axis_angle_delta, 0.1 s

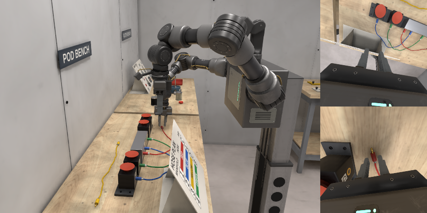R 485 -352 32, 5 1 -100, -99 -16 -5, 25. L 507 295 375, 0 0 -100, -2 -100 0, 28. Base. Camera 518 1307 733, -1 -94 -33, -100 1 0

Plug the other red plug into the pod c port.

right position: -0.1 -0.1 -0.6
left position: 0.0 0.0 0.0
